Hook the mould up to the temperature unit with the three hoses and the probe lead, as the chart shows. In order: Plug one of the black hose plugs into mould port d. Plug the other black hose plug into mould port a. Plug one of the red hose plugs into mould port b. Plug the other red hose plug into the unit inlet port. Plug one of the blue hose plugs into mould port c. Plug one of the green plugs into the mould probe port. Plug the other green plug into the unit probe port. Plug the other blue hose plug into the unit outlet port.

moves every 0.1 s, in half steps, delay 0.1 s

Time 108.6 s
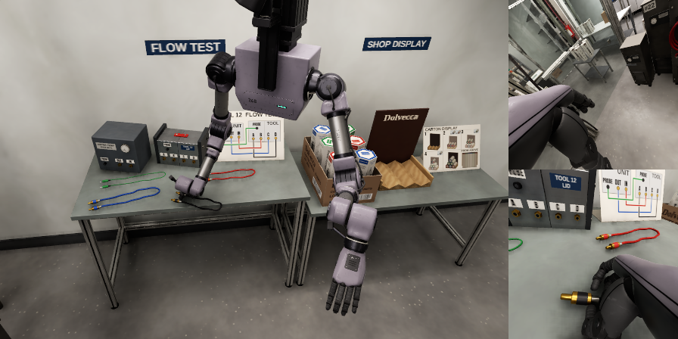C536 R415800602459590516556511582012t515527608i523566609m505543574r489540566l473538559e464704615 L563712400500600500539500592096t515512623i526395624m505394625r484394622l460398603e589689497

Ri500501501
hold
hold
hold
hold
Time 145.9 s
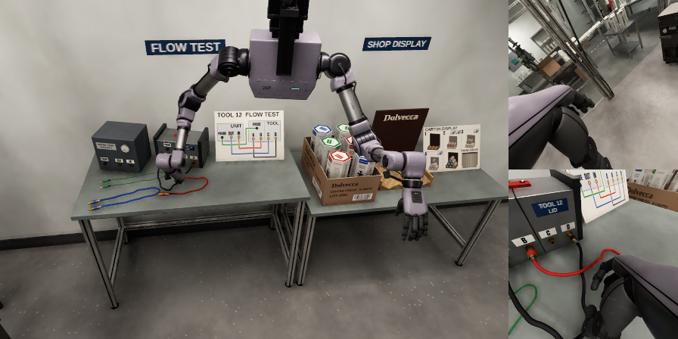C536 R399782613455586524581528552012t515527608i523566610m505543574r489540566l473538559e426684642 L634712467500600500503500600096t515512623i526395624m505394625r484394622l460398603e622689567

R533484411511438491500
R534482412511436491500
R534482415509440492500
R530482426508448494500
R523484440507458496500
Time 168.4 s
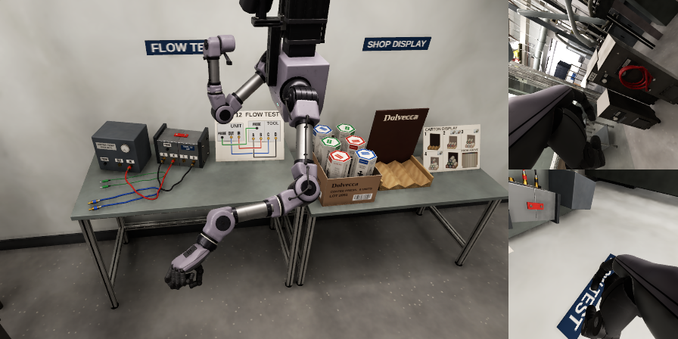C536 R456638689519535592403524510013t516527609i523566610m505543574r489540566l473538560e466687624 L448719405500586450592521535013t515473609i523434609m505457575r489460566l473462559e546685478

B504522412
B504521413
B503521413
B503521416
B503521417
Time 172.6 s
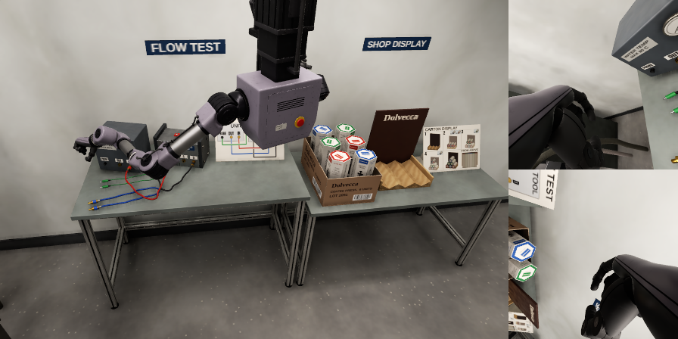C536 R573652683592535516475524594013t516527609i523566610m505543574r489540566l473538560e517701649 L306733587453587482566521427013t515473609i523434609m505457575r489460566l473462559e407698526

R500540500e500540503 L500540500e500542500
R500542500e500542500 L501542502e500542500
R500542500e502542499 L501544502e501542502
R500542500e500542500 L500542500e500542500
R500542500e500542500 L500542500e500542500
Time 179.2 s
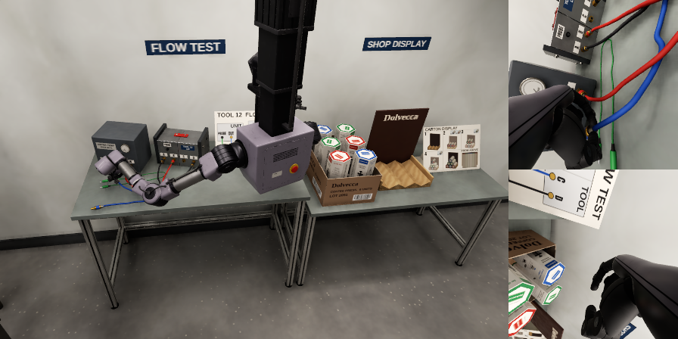C536 R573706683592535516475524594013t516527609i523566610m505543574r489540566l473538560e517755650 L323782615453585525451498413001t515466608i522446609m505455563r488457556l472460551e399746540

L600454537499552498500
L603472537499548498500
L606488537500544497500
L610500536501540494500
L612504535501536494500
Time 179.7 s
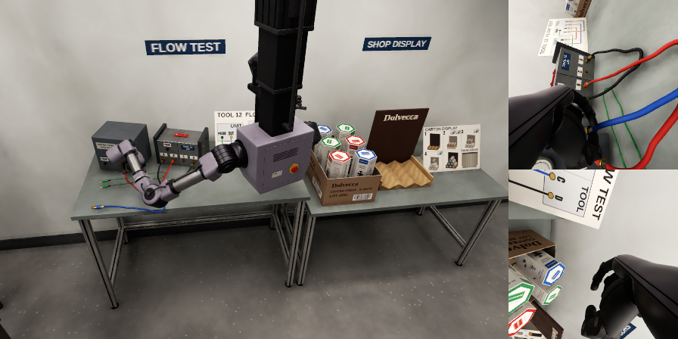C536 R573706683592535516475524594013t516527609i523566610m505543574r489540566l473538560e517755650 L351773626468585542418498443001t515466608i522446609m505455563r488457556l472460551e399746538

L613508534501534492500
L612510535500532490500
L609512538500528490500
L607516542501526489500
L598534546500526487500
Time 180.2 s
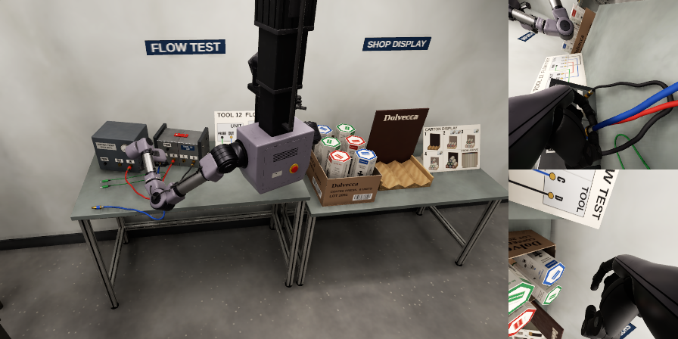C536 R573706683592535516475524594013t516527609i523566610m505543574r489540566l473538560e517755650 L382775636488586550405504469001t515466608i522446609m505455563r488457556l472460551e405755542

L583552548499522486500
L565556548499516486500t502493497i500506497
L550554545498512488500t502494497
L527536540t502493497
L512518534t502492497i500507496
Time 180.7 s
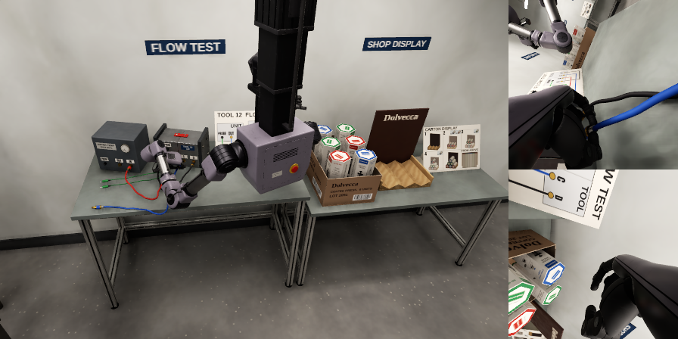C536 R573706683592535516475524594013t516527609i523566610m505543574r489540566l473538560e517755650 L401788648506586550402515485001t515466608i522446610m505455563r488457556l472460551e418768559

L502504519
L499500506t501493498i499506497
Lt501496498i500504498
Lm500501501r500501501l500500501
Lt501496498m500501502r500501502l500501502
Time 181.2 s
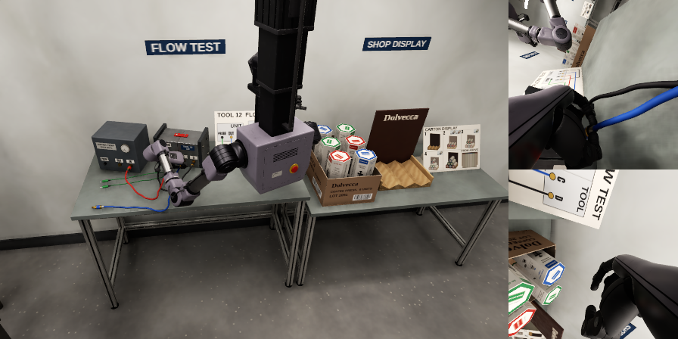C536 R573706683592535516475524594013t516527609i523566610m505543574r489540566l473538560e517755650 L402789651505587550402515485001t515466609i522446610m505455563r488457556l472460551e421769565

L501502504494494502500m500501503
L502502509488490502500r500500502l500501502
L503502510
L502500509
L502500506500498500500
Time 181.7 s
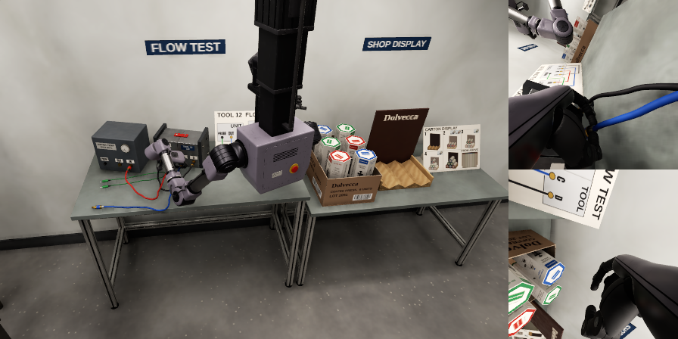C536 R573706683592535516475524594013t516527609i523566610m505543574r489540566l473538560e517755650 L402790653503589545403513480001t515467608i522446610m505456566r488458559l473461554e422770568

L501500504
L501500507
L501498507
hold
Lt501495498
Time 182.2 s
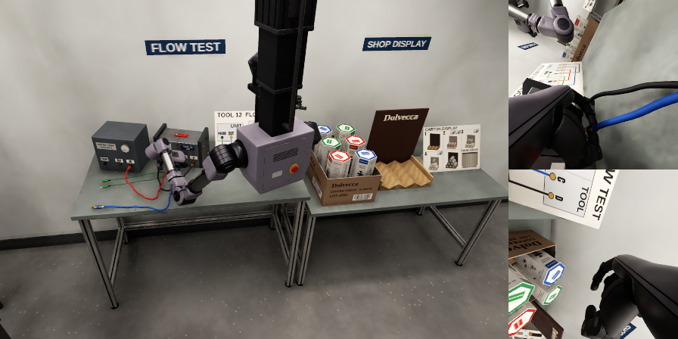C536 R573706683592535516475524594013t516527609i523566610m505543574r489540566l473538560e517755650 L402790654502589545403513479001t515467608i522446610m505456566r488458559l473461554e423770569

Lt501494498i499505498l500500499
Li499506497m500500499r500500499
Lt501492497m500499498r500500498l500499498
L499500498i500507496
L498500491m500499498r500499498
L499500493503502500500i500506497
L499500498506502501500t502495498i500504498m500500499
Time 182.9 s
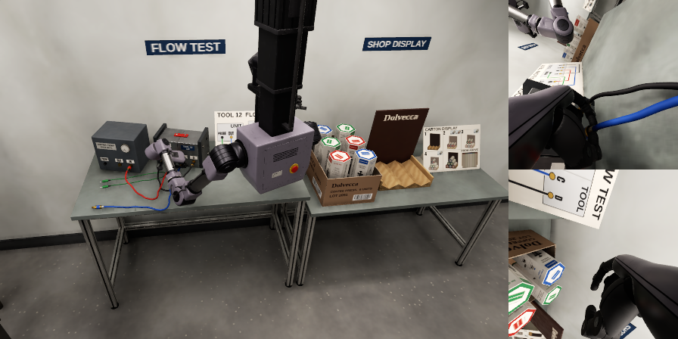C536 R573706683592535516475524594013t516527609i523566610m505543574r489540566l473538560e517755650 L402790653502589546403513479001t514466608i521446610m505455564r488457557l472460552e423770568

Lt502496498m500501501r500501501l500500501
L500498503502500499500m500501502r500501502
L501498504m500501503l500501502
L501500504r500501502
L502500506
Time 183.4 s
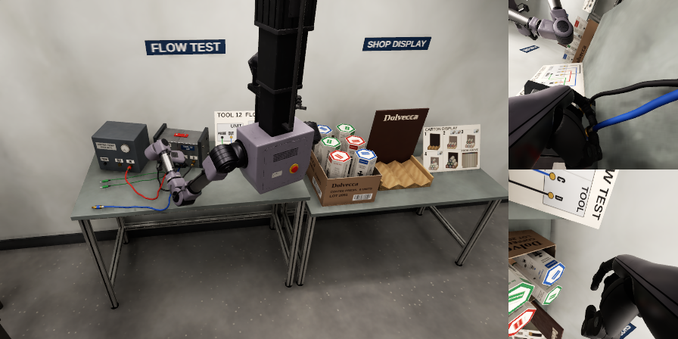C536 R573706683592535516475524594013t516527609i523566610m505543574r489540566l473538560e517755650 L402790654503588548403514480001t515467609i521446610m505456566r488458558l472461553e422770567

L501500507
hold
hold
hold
L499500496
L498500488
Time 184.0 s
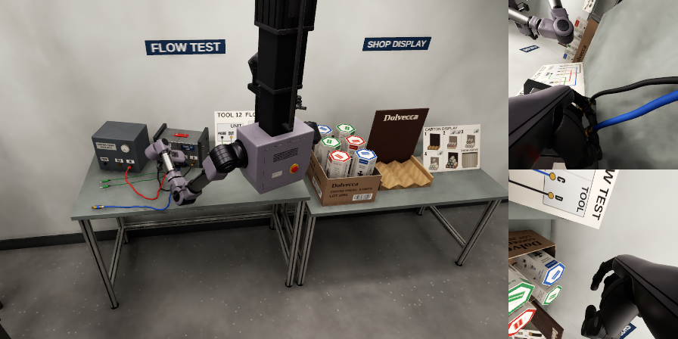C536 R573706683592535516475524594013t516527609i523566610m505543574r489540566l473538560e517755650 L402790655503588548403514481001t515467608i521446610m505456566r488459559l473461554e423770569

L500498490497498500500
L500498497494496499500
L501498502496496501500
hold
L500500503
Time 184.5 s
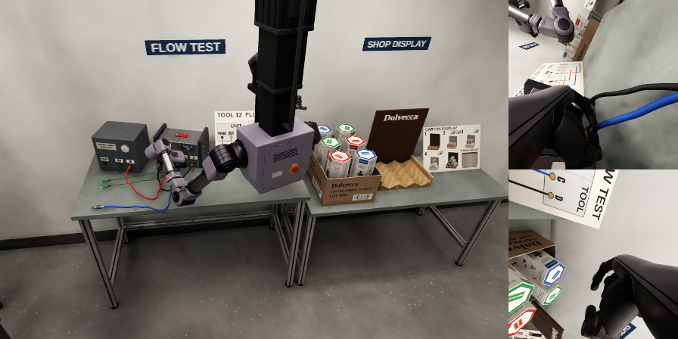C536 R573706683592535516475524594013t516527609i523566610m505543574r489540566l473538560e517755650 L402789653502589546403513478001t515467608i521446610m505456566r488459559l473461554e423770567

L502500506
L502500509
L501500507
hold
hold
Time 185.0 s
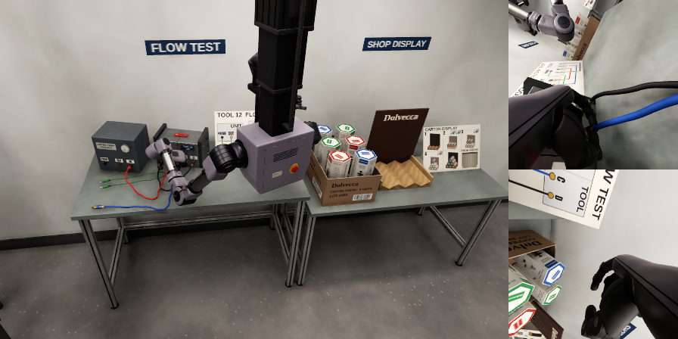C536 R573706683592535516475524594013t516527609i523566610m505543574r489540566l473538560e517755650 L402790655502589546403513478001t515467608i521446610m505456566r488459559l473461554e423770569

hold
L500498503
hold
L501500504
hold
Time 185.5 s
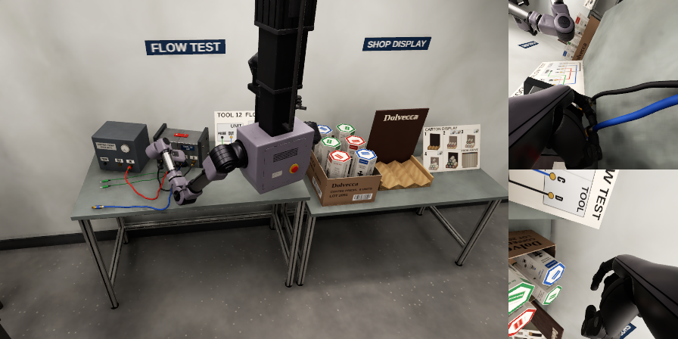C536 R573706683592535516475524594013t516527609i523566610m505543574r489540566l473538560e517755650 L402789655501589546403513478001t515467608i521446610m505456566r488459559l473461554e423770569

hold
Lt501494498
Li499505497m500500499r500499499l500500499
L498500501t501493498i499506497m500499498r500499498l500499498
L500500500t501492497
L500500500i500507496m500499498r500499498
L499500498t502494498i500505498m500500498
L499498498t502496498i500504498m500501500
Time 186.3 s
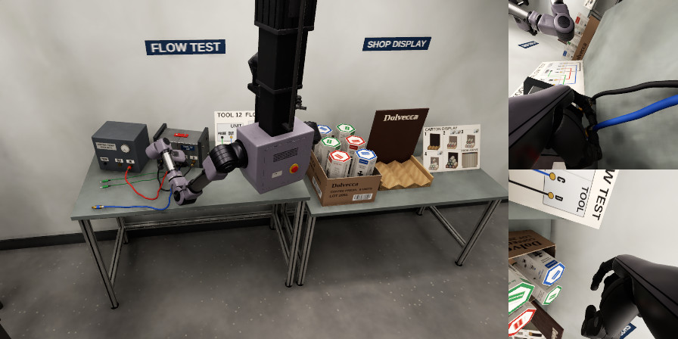C536 R573706683592535516475524594013t516527609i523566610m505543574r489540566l473538560e517755650 L402790655501589546403513478001t515467609i521446610m505455564r488458557l472460552e423770569

L500498500m500501502r500501501l500500501
L501498502t501496498r500501502l500501501
L501500504m500500502l500501502
L501500504
Lt501495498m500500501r500500501
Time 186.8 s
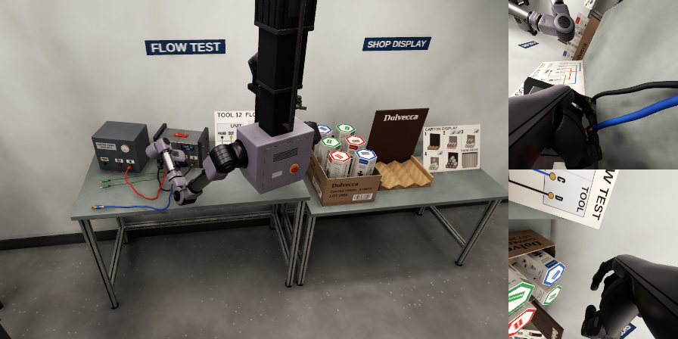C536 R573706683592535516475524594013t516527609i523566610m505543574r489540566l473538560e517755650 L402789655501589546403513478001t515467609i521446610m505456566r488458558l473461553e423770569

L501498504t501494498
L500498503t501493498i499505498m500500499r500500499l500500499
L503500500i500506497m500500498l500499498
L503502500t502492497m500500497r500499498
L502502499i500507496m500499498
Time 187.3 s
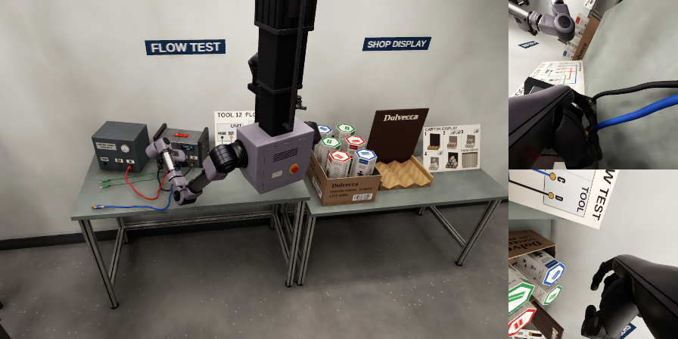C536 R573706683592535516475524594013t516527609i523566610m505543574r489540566l473538560e517755650 L402789655501589546403513478001t515467609i521446610m505456565r488458558l472461553e423770569

L500504497t501493497i499505497r500499499l500500499
L502504499t501495498i500504498
L501500502m500501502r500501501l500500501
L501500504r500501502l500501502
Lm500501503
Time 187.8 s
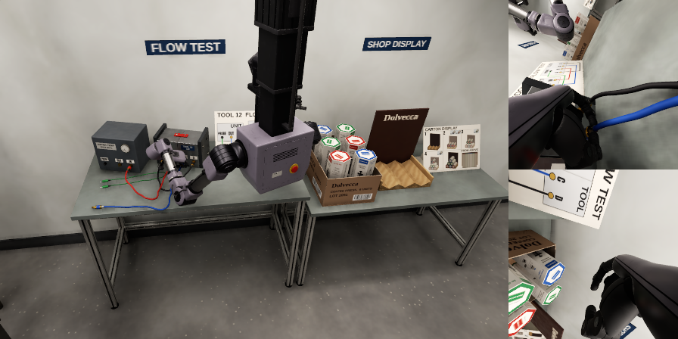C536 R573706683592535516475524594013t516527609i523566610m505543574r489540566l473538560e517755650 L403790655501589546403513478001t515467609i521446610m505455564r488457557l472460551e424771569

L501498504
Lt501494498
Li500506497m500499499l500499499
L498500501t501493497m500499498r500500499
L496500501t501492497i499507496m500500497r500499498l500499498
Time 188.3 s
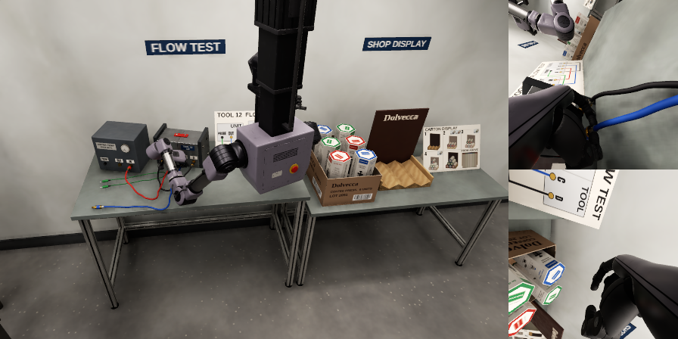C536 R573706683592535516475524594013t516527609i523566610m505543574r489540566l473538560e517755650 L403790655501589545403513478001t515467609i521446610m505456566r488458558l473461553e424770569

Lm500500498
L496498498t501494497i499505497m500500498
Lt501494498
L498500501t502496498i500504498m500500501r500501501l500500501
L500502503m500500502r500501502l500501502
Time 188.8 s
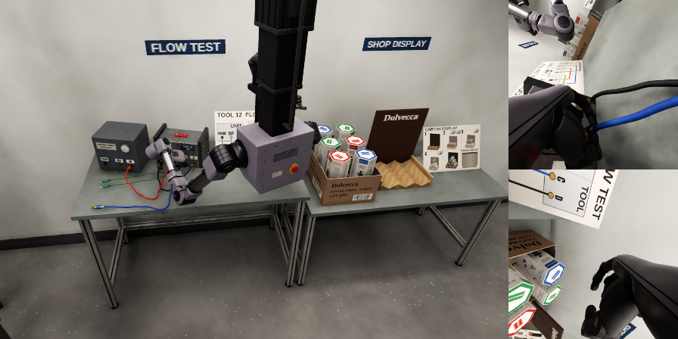C536 R573706683592535516475524594013t516527609i523566610m505543574r489540566l473538560e517755650 L402790655501589546403513478001t514467609i521446610m505455563r488457556l472460551e423770569

L501500504m500501503
Lt501495498
hold
Lt501494498
L498498501t502493497i500505497m500499499
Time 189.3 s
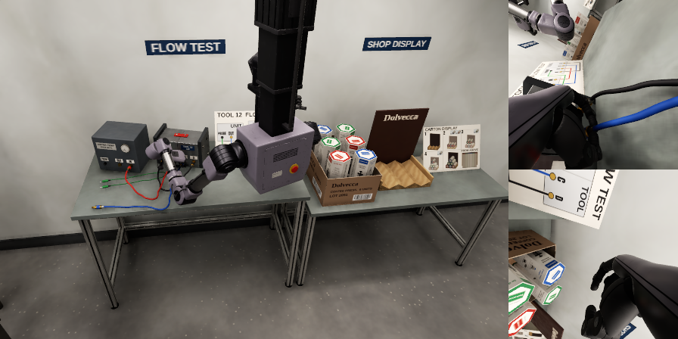C536 R573706683592535516475524594013t516527609i523566610m505543574r489540566l473538560e517755650 L402790655501589546403513478001t514467609i521446610m505456566r488458558l473461553e423770570

L500496500i500506497m500499498r500500499l500499499
L500496500t502492497r500499498l500499498
L499498498m500500498
L499498498t502495498i500504498m500500499
L500498500m500500501r500501501l500500501
